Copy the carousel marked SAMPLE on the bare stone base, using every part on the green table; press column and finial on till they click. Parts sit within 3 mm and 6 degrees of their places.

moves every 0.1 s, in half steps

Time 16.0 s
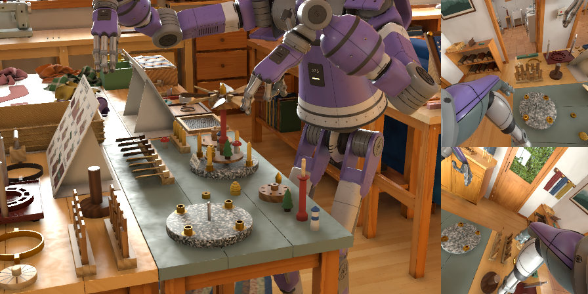C519 R430579643500600500505500400096t515488623i521606624m504606625r487607622e457569721 L521594602493594532579485559096t515512623i523394624m506394625r490460566e609589600

L368504633489526499500e371482502
L383500638485526500500e377474509
L403500633480524500500e387468516
L422498625478522501500e398462521
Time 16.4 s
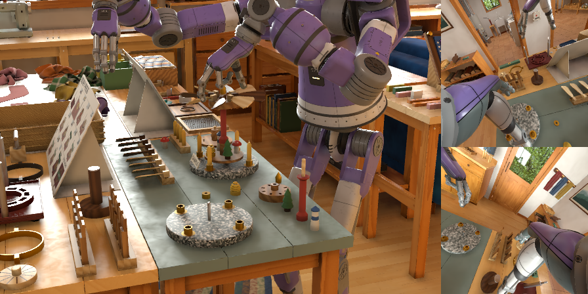C519 R430579643500600500505500400096t515488623i521606624m504606625r487607622e457568721 L498594629500598521589490545096t515512623i523394624m506394625r490460566e582583602

L437502616477522502500e409460524
L454504600479518503500e425462523
L466504583481516502500e439466522
L475506568484514501500e451472521
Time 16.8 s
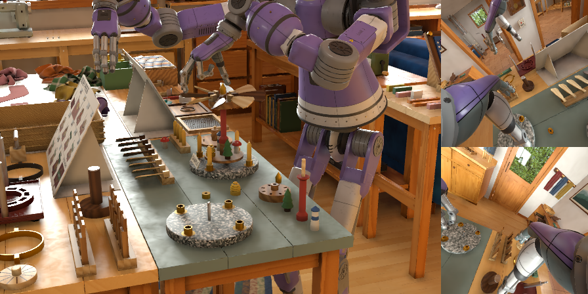C519 R430580643500600500505500400096t515488623i521606624m504606625r487607622e457568721 L489595649501600506594497534096t515512623i523394624m506394625r490460566e565575607

L484506550486510502500e464478516
L490504531490506502500e477484511
L497502516
hold
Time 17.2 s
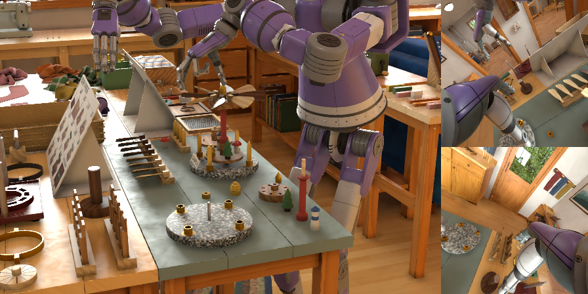C519 R430579643500600500505500400096t515488623i521606624m504606625r487607622e457568721 L487596654500600500595500531096t515512623i523394624m506394625r490460566e560572610

hold
hold
hold
L489482495t500495501i500508501m500505500
L477470487t500490501i500514501m500511500
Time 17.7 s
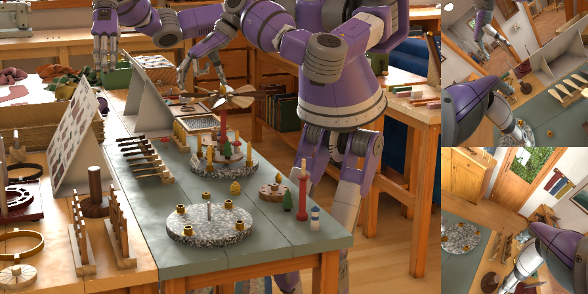C519 R430580643500600500505500400096t515488623i521606624m504606625r487607622e457569721 L486595654500600500595500531096t515511623i523397625m506395625r490460566e559571610

L450498475t500489501i501514501m500512500
R500500500 L430544465t500487500i501511500m500512500
L446590468t500488500i500511500m500512500
L477618478t500488500i500511500m500512500e518558504
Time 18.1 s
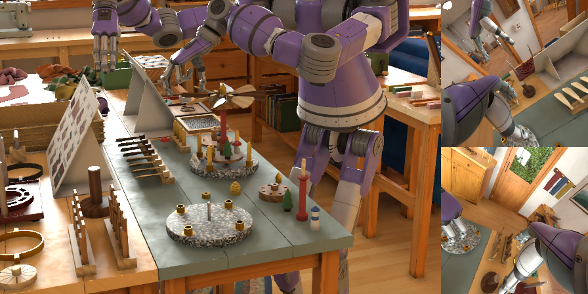C519 R430580643500600500505500400096t515488623i521606624m504606625r487607622e457568721 L475602648501600500595499531068t515495624i524414626m506411625r490460566e557574612

L514628493t500487500i500510500m500512500e535566496
L535626505t500495500i500505500m500505500e544568496
L550626516t500497500i500503500m500505500e551572499
L552618520t500497500e551566504
